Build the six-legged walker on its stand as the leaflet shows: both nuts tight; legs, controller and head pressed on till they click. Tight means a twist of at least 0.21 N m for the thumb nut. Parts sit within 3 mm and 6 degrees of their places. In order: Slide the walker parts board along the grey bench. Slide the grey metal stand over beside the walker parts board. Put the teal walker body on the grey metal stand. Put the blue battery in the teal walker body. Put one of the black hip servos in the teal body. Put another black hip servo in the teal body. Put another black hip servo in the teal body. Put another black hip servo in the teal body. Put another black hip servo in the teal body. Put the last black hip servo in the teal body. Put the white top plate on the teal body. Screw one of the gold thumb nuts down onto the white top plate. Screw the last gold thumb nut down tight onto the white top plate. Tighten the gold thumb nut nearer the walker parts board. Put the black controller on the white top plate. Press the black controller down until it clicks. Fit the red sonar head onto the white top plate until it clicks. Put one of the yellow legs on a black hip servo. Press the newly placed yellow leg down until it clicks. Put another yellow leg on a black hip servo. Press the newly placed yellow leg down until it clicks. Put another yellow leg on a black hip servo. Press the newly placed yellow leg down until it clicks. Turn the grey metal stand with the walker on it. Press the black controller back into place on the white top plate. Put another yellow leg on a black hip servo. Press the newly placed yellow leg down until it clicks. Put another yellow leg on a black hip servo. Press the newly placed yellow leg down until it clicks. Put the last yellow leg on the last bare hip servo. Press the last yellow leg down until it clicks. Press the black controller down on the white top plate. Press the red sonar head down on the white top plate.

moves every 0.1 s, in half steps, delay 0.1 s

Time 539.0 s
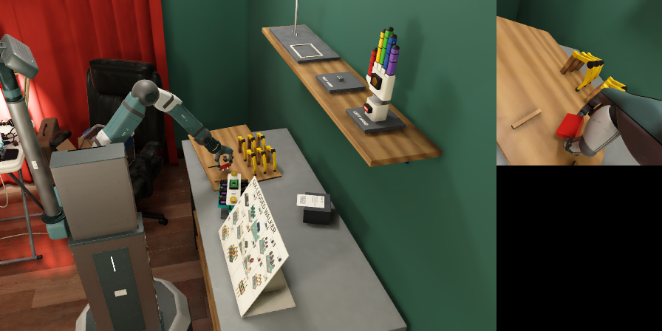C535 R476800674499600501583500555026t515518624i515574625m506545563e407680622

hold
R500506500t501511498i501489498
R500514500t501508499i501491499
R502518501t501506499i501493499
R502516501t501505500i501494500
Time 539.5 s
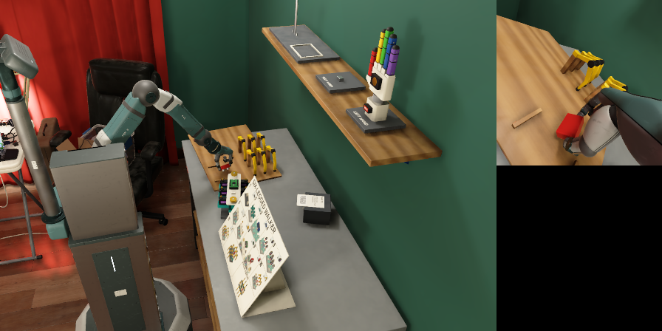C535 R476802674500600501583500555027t515518624i515574625m506545563e408681623

R499508502500498500500t500504500i501495500m500500502
R498502503t500504500i501496500
R497498505t500504500m500499503
R496498507500498500500t500503500i500497499m500499503
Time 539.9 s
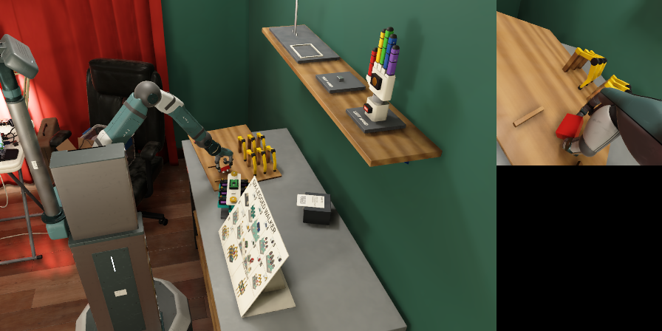C535 R476804674500600500583500556028t515517624i515574626m506545564e409682624

R496498507m500499503
R495498504
R495500504500498500500m500500502
R496500507i500498500
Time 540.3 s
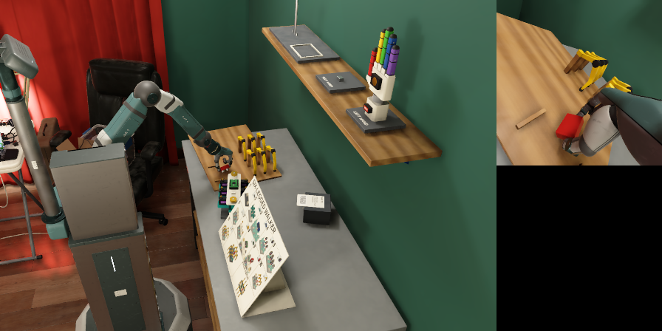C535 R476804675500600500583500556027t515517625i515575625m506544568e409682624

R496500507
R496500507500498500500m500500501
R497500505
R497502505
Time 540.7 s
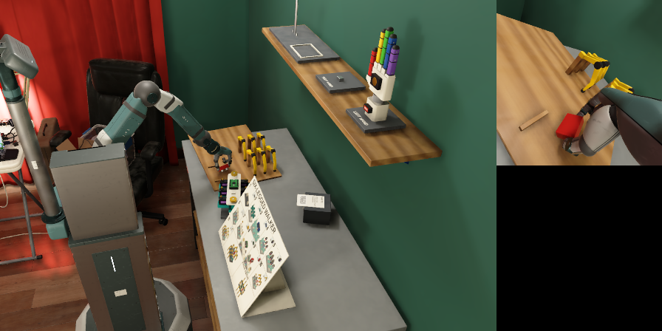C535 R475804676500600500582500557027t515517625i515575625m506544569e408682625

R495502504
R494502506500498500500
R496502507
R497502505
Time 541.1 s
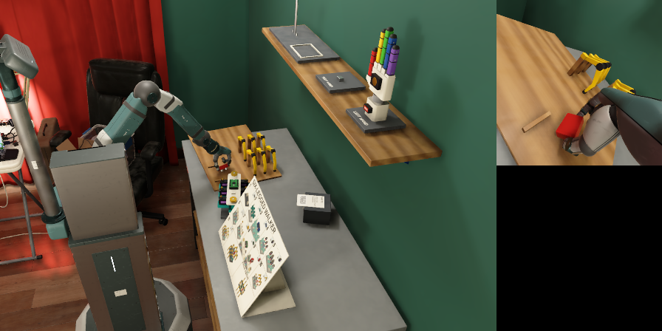C535 R474804678500600500581500558027t515517625i515575625m506544570e408683625

hold
hold
R500500500
hold
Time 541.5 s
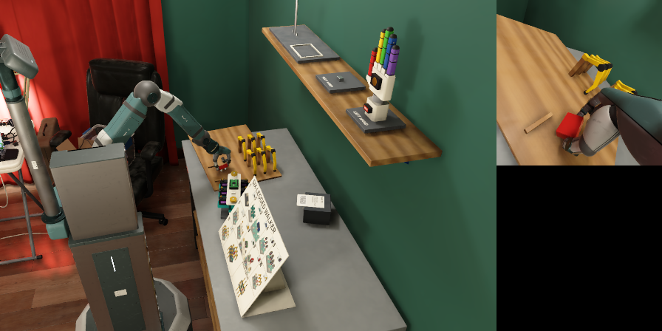C535 R474804678500600500581500559027t515517625i515575625m506544570e408683625

hold
R500492500499498497500t501504499i501495499
R500484500499494495500t501505499i501494499m500500499
R503486499496488491500t500506499m500500498
R503494499494482487500
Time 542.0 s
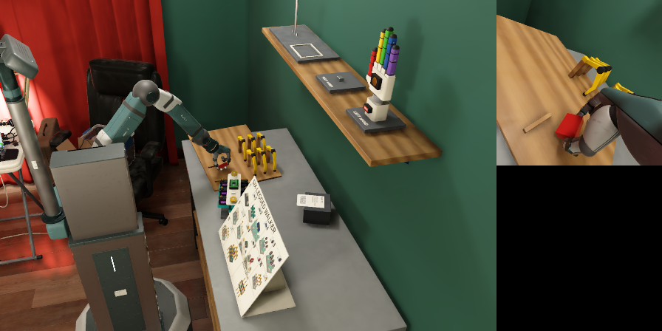C535 R474802678502600500579498561027t515517624i515574625m506544569e407682625

R502500501491478483500m500500498
R502500501490476481500
R503500499489474480500
R503500499488474477500
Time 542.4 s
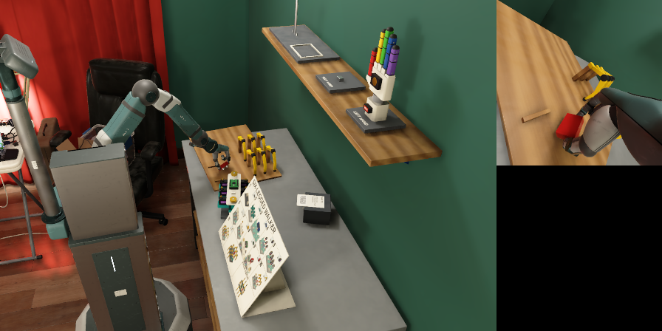C535 R475802678516599494568494573027t515517624i515574625m506544567e407682625

R502500501488474477500
R502502501488476477500
R503502499488476477500
R503502499488476477500
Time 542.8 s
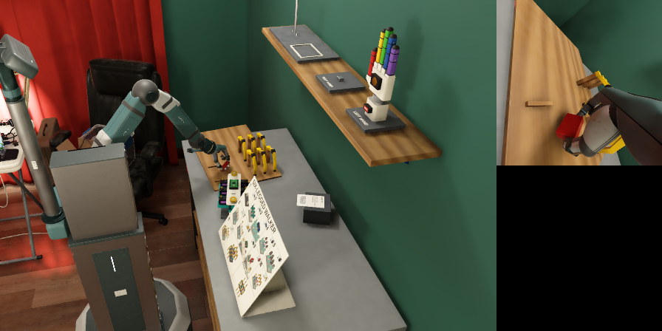C535 R476802678534594490551491586027t515517624i515574625m506544567e407682626

R501500498488478477500
R501500498486478476500
R503502499486478476500
R503504499486478476500
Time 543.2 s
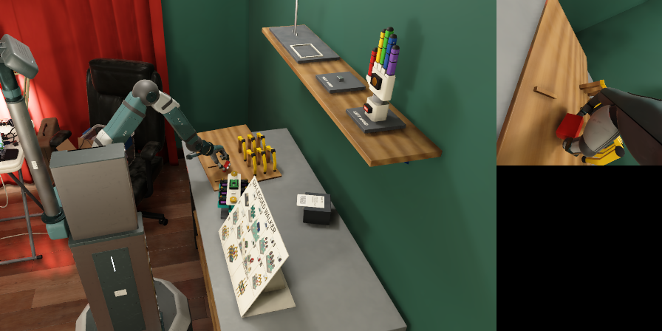C535 R477802677552585489534492594027t515517624i515574625m506544567e407682626

R503504499486480476500
R503502499485480478500
R503502499489484480500
R501502498491488483500
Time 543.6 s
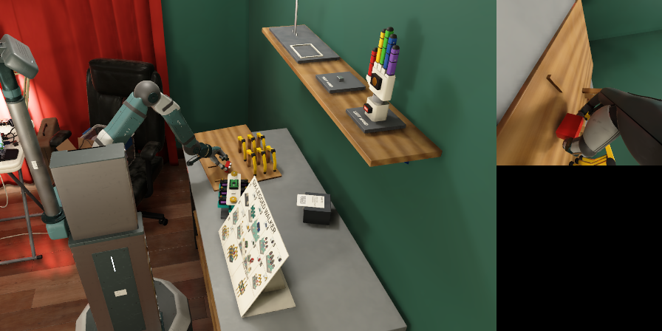C535 R479802677567573489518498598027t515517624i515574625m506544567e408684628

R501510498494492490500
R501516498496496495500
R500512500
R500504500
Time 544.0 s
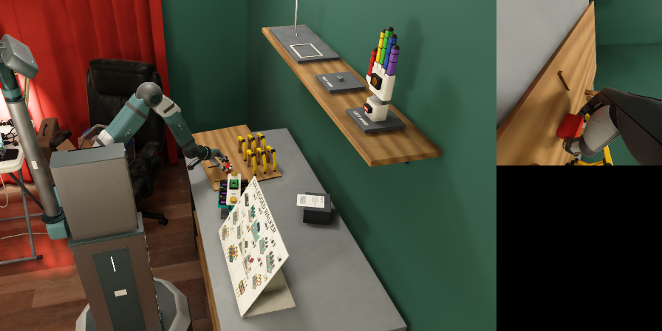C535 R479804677572568490513500599027t515517624i515574625m506544567e409686629

hold
Rt502506500
hold
R498500499501502505500t502504500i500496500
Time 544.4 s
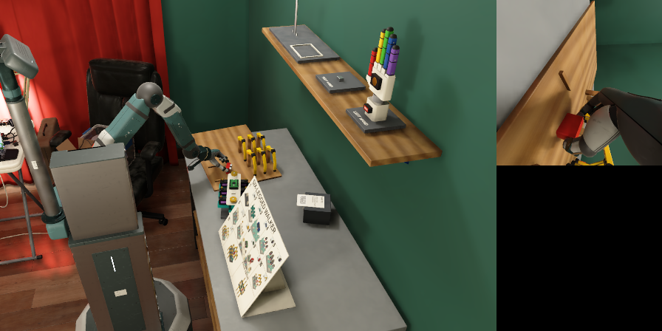C535 R479804677572568490513500599027t515517624i515574625m506544567e409686629

R497498501502506513500m500500501
R499498502503510518500t502503500i500496500
R501498503505514524500m500500502
R501498503506518526500
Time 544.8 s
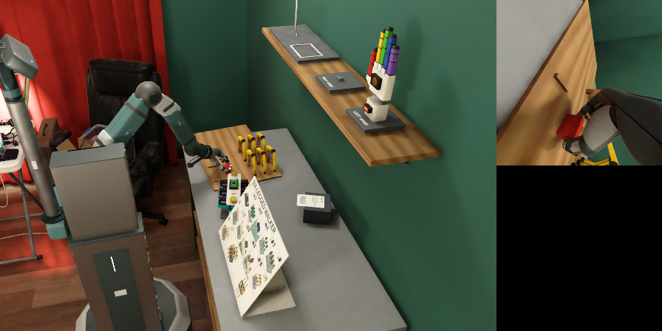C535 R479804677565575488519500598027t515517625i515575626m506544568e409685629

R501498503507520527500i500497499m500500502
R501498503508522526500
R501498503508522526500
R502498501509524524500t501503500m500500501
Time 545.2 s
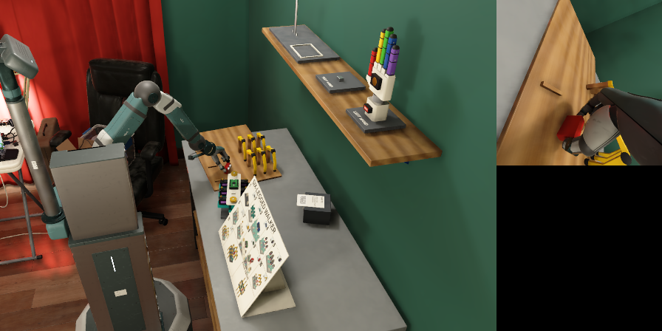C535 R478804677546587484533500594027t515517625i515575625m506544570e408684627

R502498501510524522500
R502498501511526520500
R501500503511526520500
R502500504512526519500
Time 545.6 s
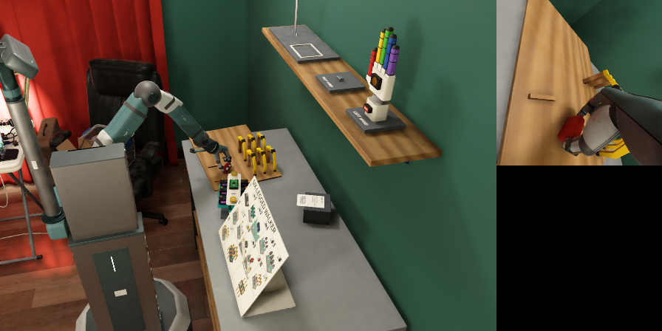C535 R478804678528595484550500587027t515517625i515575625m506544570e408684627

R502500501513526517500
R503500499513528517500i500498500m500500501
R503500499513528517500
R500500500514528515500
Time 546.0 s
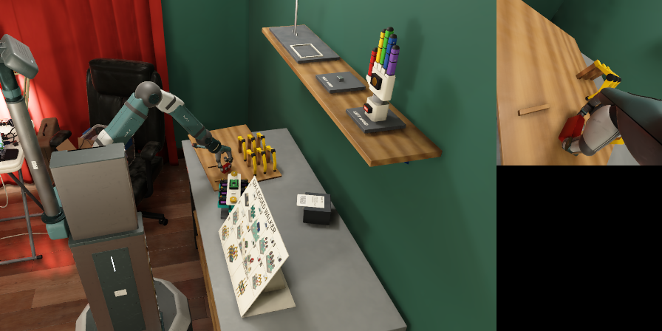C535 R478804678512599489566500575027t516517625i515575625m506543571e409684626

R500500500515528513500
R501500498516528512500
R501502498516526512500
R501502498515524511500
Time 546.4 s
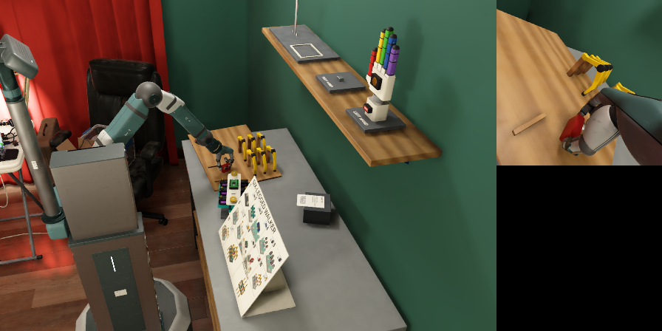C535 R477804678501600500581499559027t516517625i515575625m506543571e410684626

R501502498513522510500
R501500498510518506500t499502499i501497500
R500500500509512505500
hold
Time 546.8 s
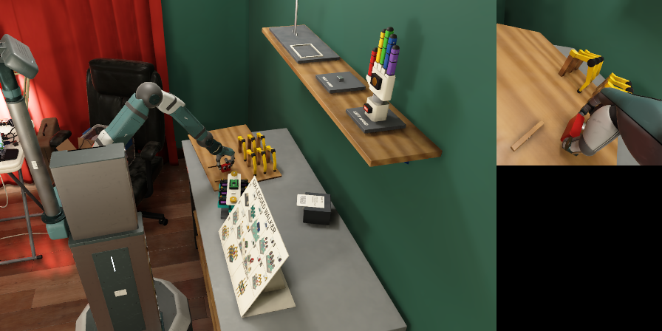C535 R477804679496600509589500546027t515517625i515575625m506543571e410684625

R500502500502502501500
hold
R500500500
hold
hold
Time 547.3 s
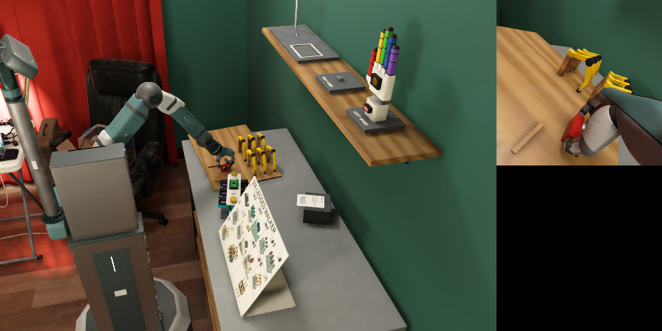C535 R477804679495599510590500545028t515517624i515575625m506543571e410684625

hold
R500498500t501506500i500495500
Rt502516497i502485497m500500499
Rt503528494i503474493m500500497
Rt503534489i504467488
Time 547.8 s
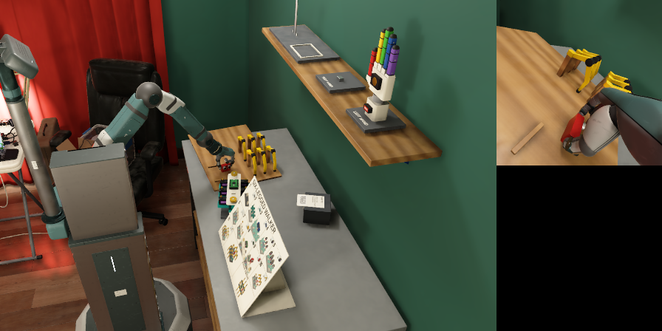C535 R477804679495599510589500545026t515518624i516574625m506544571e410684625

Rt503534490m500500497
Rt503534489i506466488m500500497
Rm500500497
Rm500500497
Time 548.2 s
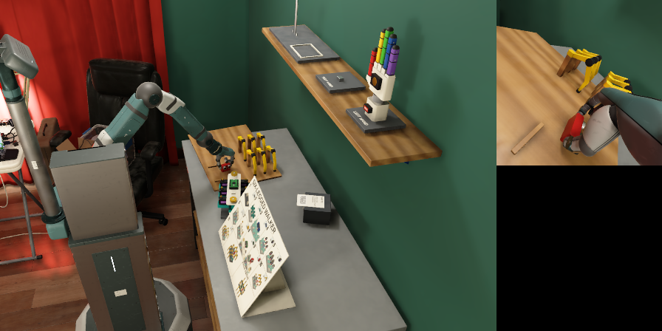C535 R477804679495599510589500545024t514520624i524573626m506544567e410684625

hold
Rt513532490i488467487m500501498
R500498500t516532490i487467486
R500488500t517532490i493465486
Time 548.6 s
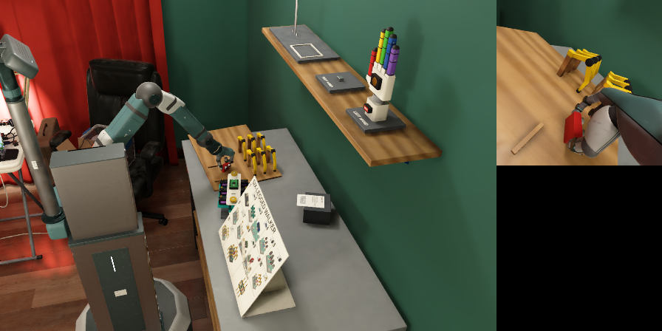C535 R477804679495599510589500545024t510520624i519573626m506544564e410684625

R500478500i506468489m500501499
R498460499t501535488
R500444500
R500426500t497534489
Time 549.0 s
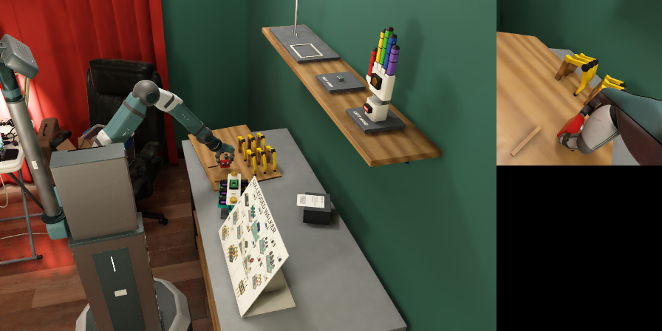C535 R477798679495599510589500545025t524519624i514572625m506545563e408682624

R501416498
R502410485500502500500t496534489
R506412466500506500500
R510440434500512500500
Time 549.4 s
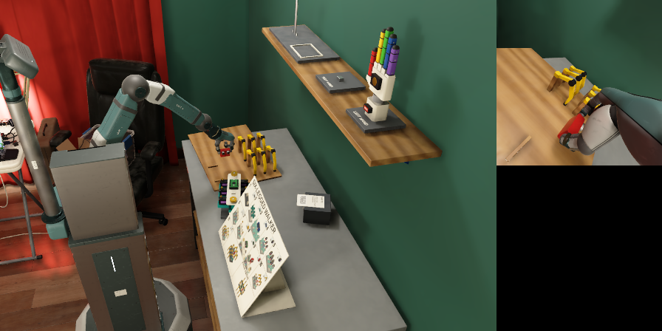C535 R478780676496599510590500544025t522519624i514573625m506545563e400674618

R516472408500516500500t497534489i506467488
R520490394500520500500
R520498389500522500500
R520500385499522497500
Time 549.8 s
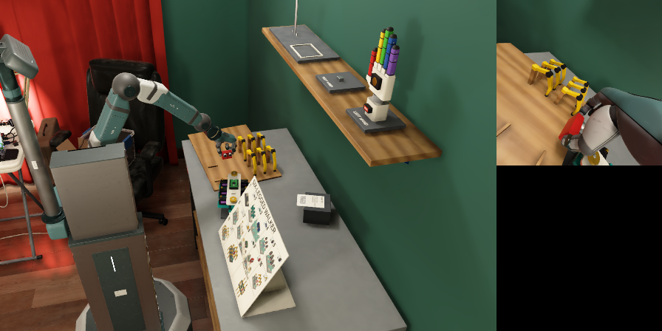C535 R481774657497599511595499531025t519519624i517573626m506545563e395668609

R520500385499522497500
R520500385498524499500
R520502385498524499500
R521500383498524499500
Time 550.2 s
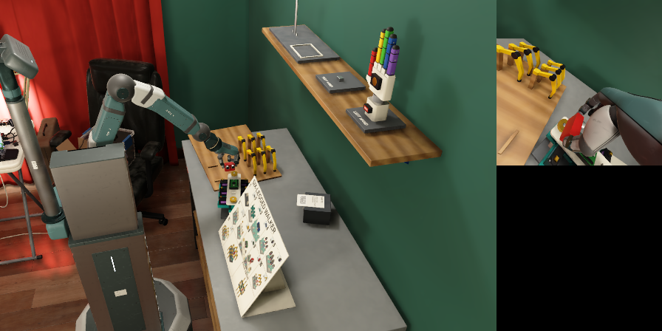C535 R485774634500599512599498515025t516519624i518573626m506545563e393665601

R520500385498524499500
R518502397498522499500
R515508414498518499500
R509522445498510499500
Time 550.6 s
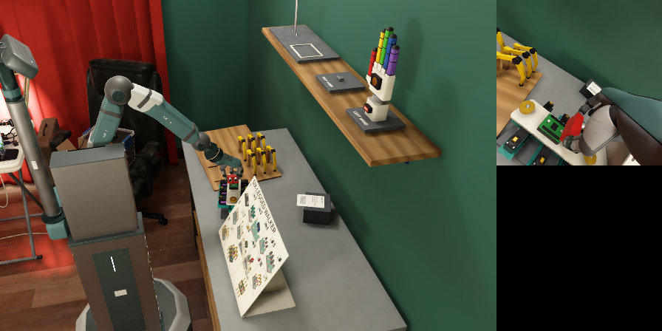C535 R489774613503599512600497499025t516519624i518573626m506545563e392665595

R505532475
R502522492
R500508496
hold
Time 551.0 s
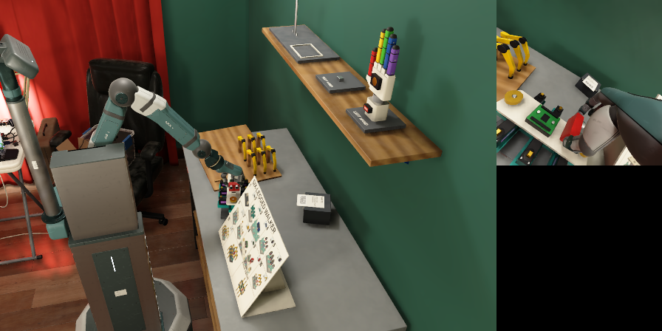C535 R490779608503599511600497496025t516519624i518573626m506545563e396666593

hold
hold
R500482500
R500468500498498499500
R498474499494492494500
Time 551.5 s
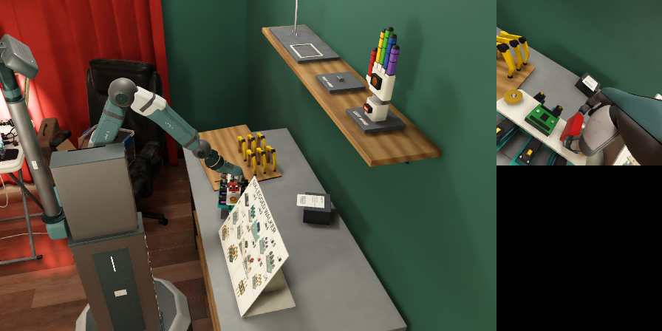C535 R490777608504599511600497496025t516519624i518573626m506545563e395666593

R497488498491488492500
R497498498491488495500
R498498499493492496500t504534489
hold
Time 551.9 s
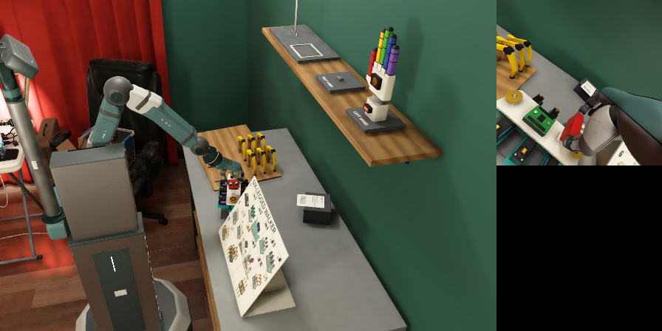C535 R489774607507600506600493503025t516519624i518573626m506545563e392664593

R499500502498498499500
hold
hold
hold
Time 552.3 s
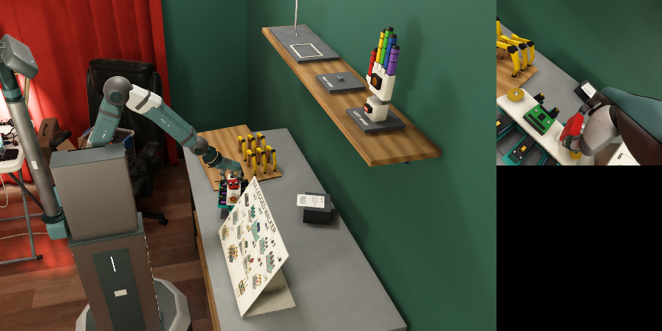C535 R489774607508600504599492506025t517519624i518573626m506545563e392664593

hold
B505500496
B516500483
B529499469
R498500504 B534499464
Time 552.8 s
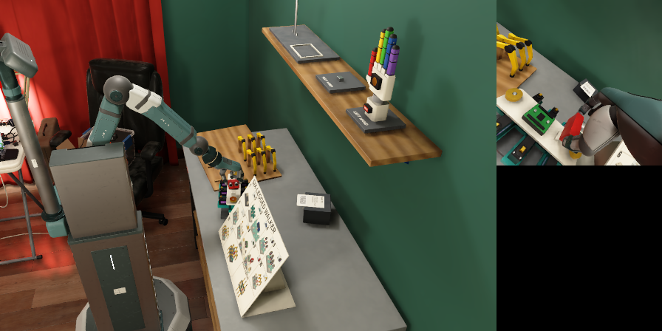C535 R489774607508600504600492502025t517519624i518573626m506545563e391664595

R500500500 B527499473
B512500487
R500500496
hold
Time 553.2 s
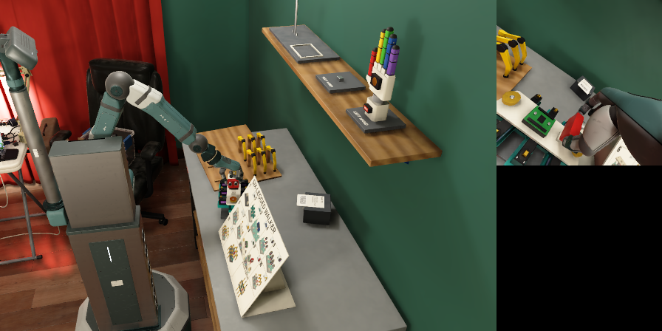C535 R489774607508600503600492496025t517519624i518573626m506545563e391664603

hold
hold
hold
hold
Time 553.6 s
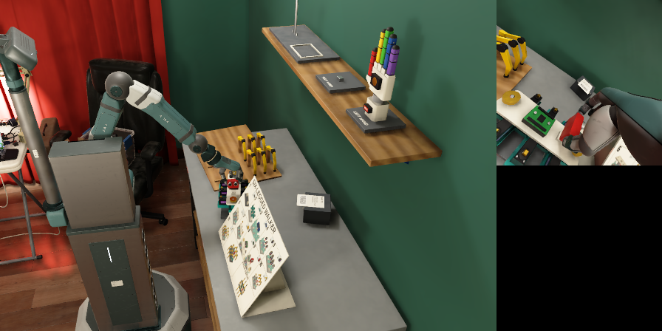C535 R488774607508600503600492496025t517519624i518573626m506545563e390664603

Rt504534489
hold
hold
R501508498
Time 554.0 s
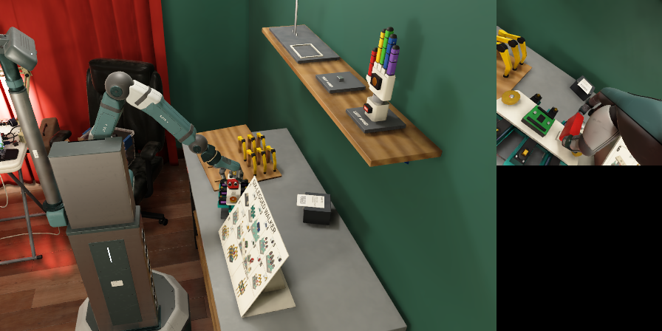C535 R489774607508600503600492496025t518519624i518573626m506545563e390664603

R499518497
R499524497
R500522500
R500512500
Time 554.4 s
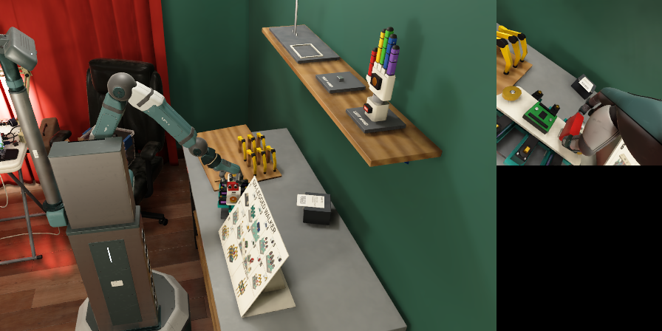C535 R488778607508600503600492496025t518519624i518573626m506545563e393665603

R500504500
hold
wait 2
R502504501497498501500
R501508503497496501500
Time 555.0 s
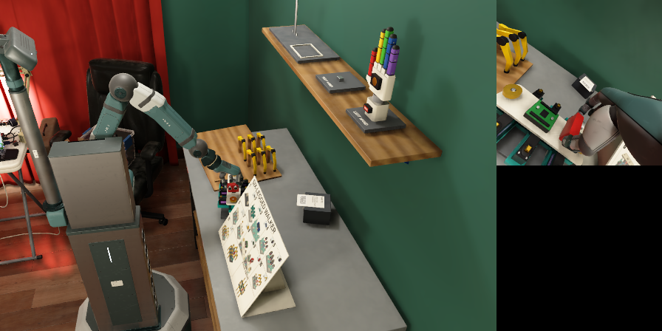C535 R488779607508600503600492496025t518519624i518573626m506545563e394666603

R501512503497496501500
R499514502497496501500
R502508501
hold
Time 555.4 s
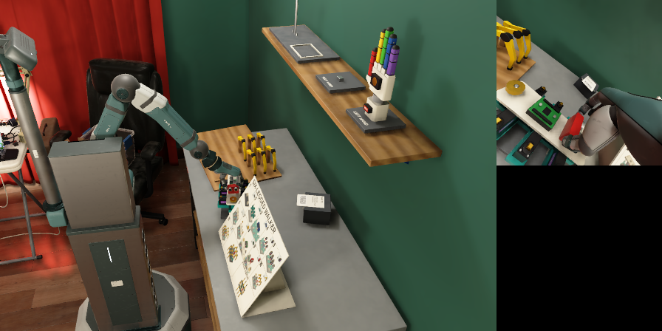C535 R489781607507600501600493499025t518519624i518573626m506545563e396667603

R502502501
hold
R499502502
R497504501
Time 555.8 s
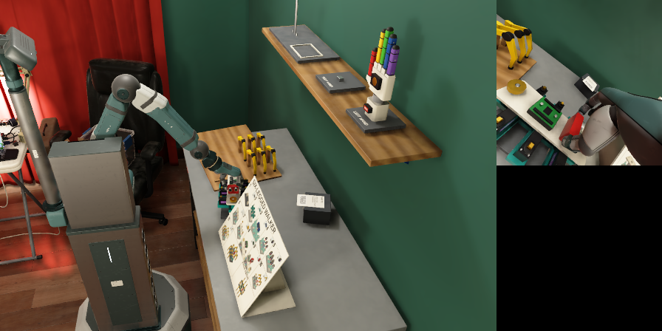C535 R489781607507600501600493499025t518519624i518573626m506545563e396667603

R498504499
R499502497
R501502498
R501502498
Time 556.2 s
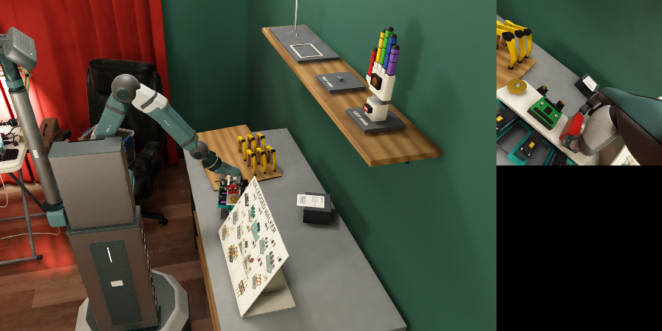C535 R488782607508600501600492499025t518519624i518573626m506545563e396667603

R503504499
hold
R502504501
hold
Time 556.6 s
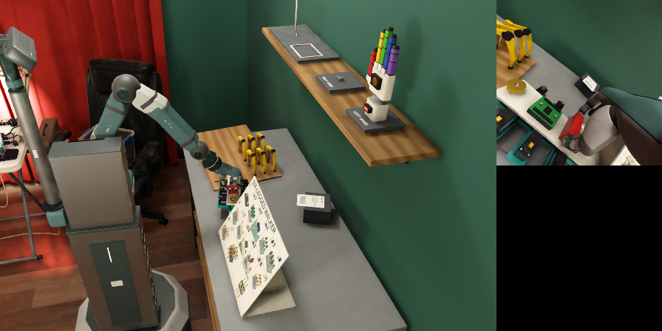C535 R489782607507600501600493499025t518519624i518573626m506545563e396667603

R500508500
R500512500
R500512500
hold
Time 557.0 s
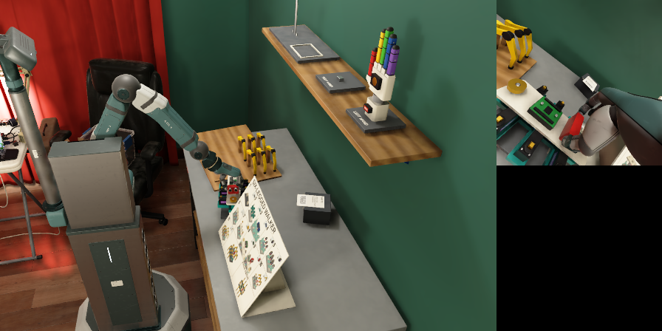C535 R489782607508600501600492499025t518519624i518573626m506545563e396667603

R501510498
hold
hold
hold
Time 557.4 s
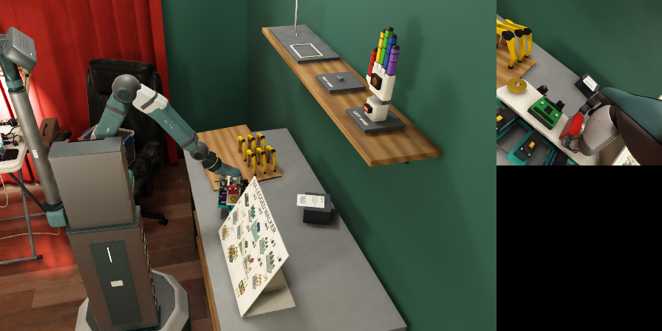C535 R489782607508600501600492499025t518519624i518573626m506545563e397667603

R500500500
R500492500
R500486500
R500480500
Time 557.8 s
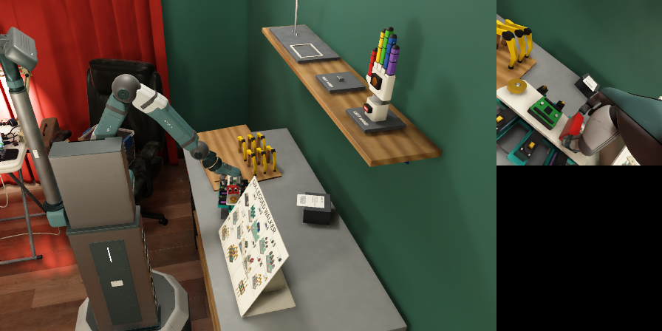C535 R489781607507600501600493499025t518519624i518573626m506545563e396667603

hold
hold
R500500500
hold
hold
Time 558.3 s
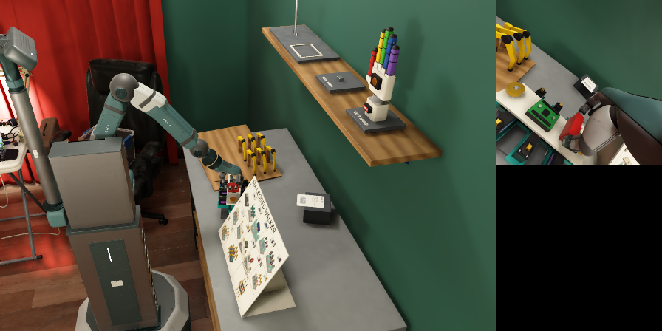C535 R489779607507600501600493499025t518519624i518573626m506545563e394666603

hold
R505506498499500502500
R510512498
R509514500501500503500
R504512500
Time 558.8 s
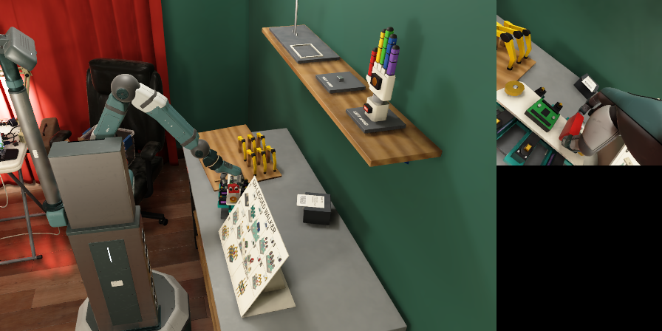C535 R490781607507600501600493499025t518519624i518573626m506545563e396667603

R500508500
hold
hold
R498508499
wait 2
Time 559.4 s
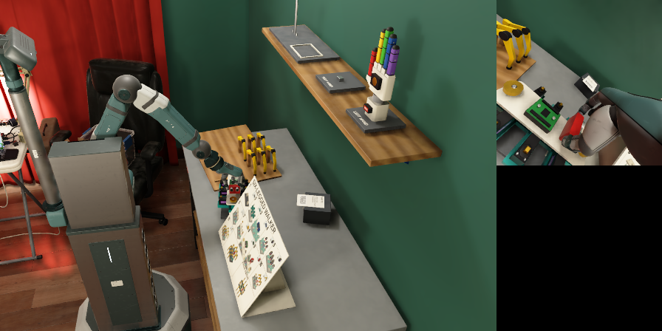C535 R490781607506600501600494499025t518519624i518573626m506545563e397667603

R497504501t503537487i503463485
R497500501499500497500t503538487i503462485
R496500500
R496498500
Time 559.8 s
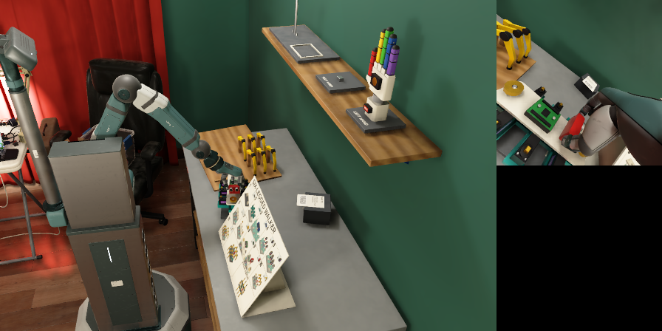C535 R490781607507600501600493499025t519519624i515573625m506545563e397667603

R496500500
R496502500t500539486
R496502500
R497504501
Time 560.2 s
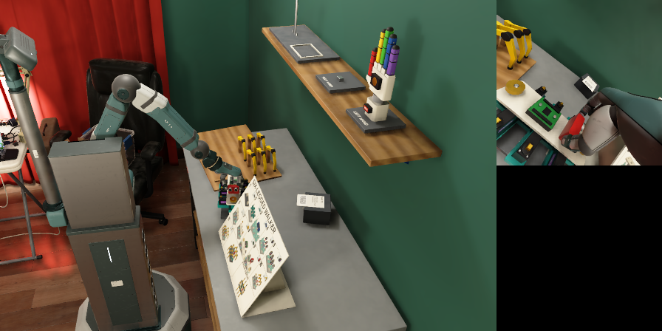C535 R489781607507600501600493499025t519519624i515573625m506545563e396667603

R500506500
R500508500
R500510500
R500510500
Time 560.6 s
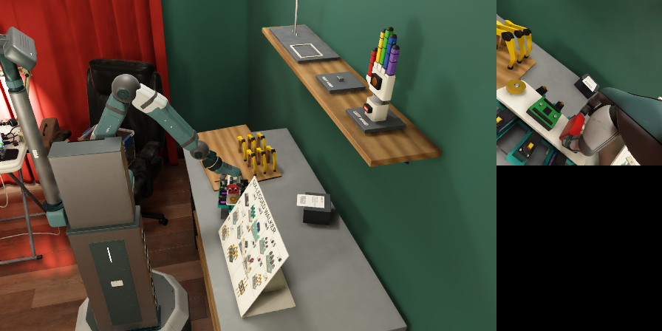C535 R489781607507600501600493499025t518519624i515573625m506545563e396667603

R501512498
hold
R499512502t500538487i506462485
hold
